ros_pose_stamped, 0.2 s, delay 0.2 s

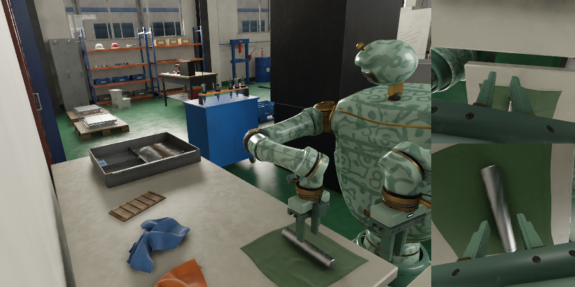R 468 -4 62, 0 0 -100, -100 0 0, 45. L 427 194 116, 0 0 -100, 99 -14 0, 24. Base. Camera 1004 447 570, -47 -82 -32, -85 52 -7
right_pose: {position: {x: 0.4675, y: -0.0042, z: 0.0621}, orientation: {x: 0.707, y: -0.707, z: -0.002, w: 0.001}}
right_gripper: {position: 0.0454}
left_pose: {position: {x: 0.4275, y: 0.1941, z: 0.1156}, orientation: {x: 0.754, y: 0.657, z: 0.001, w: 0.000}}
left_gripper: {position: 0.0243}
base: {forward: 0.0000, left: 0.0000, turn_left: 0.000}

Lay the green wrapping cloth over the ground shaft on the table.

right_pose: {position: {x: 0.4406, y: -0.0296, z: 0.0651}, orientation: {x: 0.708, y: -0.707, z: -0.003, w: 0.002}}
left_pose: {position: {x: 0.4131, y: 0.1509, z: 0.0906}, orientation: {x: 0.736, y: 0.677, z: 0.001, w: 0.001}}
